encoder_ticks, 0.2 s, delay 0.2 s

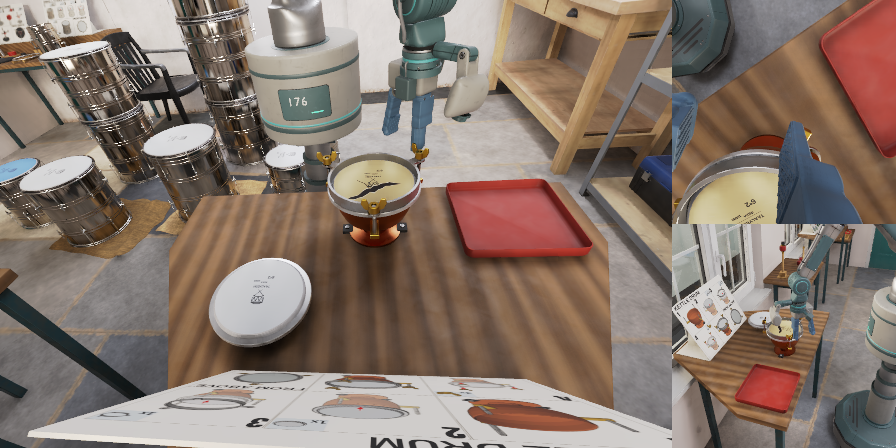R joints -28 42 108 1 29 83, 495 248 159, 0 1 -100, 82 57 1, 64. Torso joints 255. Base. Camera 1077 107 476, -75 -5 -66, 2 99 -10
1731,2529,3278,2055,2380,2987,64,255,0,0,2048

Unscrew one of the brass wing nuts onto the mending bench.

1784,2544,3244,2055,2401,2935,64,255,0,0,2048
